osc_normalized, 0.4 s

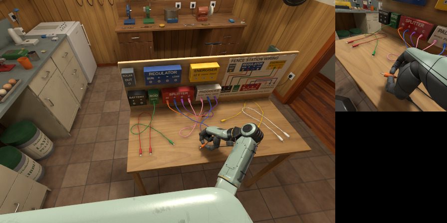R 287 463 54, -40 -16 -90, -38 93 0, 0, tips 22 41 129, 25 67 131, 8 53 78, -13 51 70. Base. Head 83 48. Camera 40 79 792, 8 66 -74, 99 -12 0

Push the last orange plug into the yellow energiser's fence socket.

[0.246, 0.063, 0.174, -0.013, 0.002, -0.302, 1.00, 0.000, 0.000, 0.000, 0.000, 0.000, 0.000, 0.000, 0.000, 0.000, 0.000, 0.000, 0.000, 0.000, 0.000, 0.000, 0.000, 0.000]
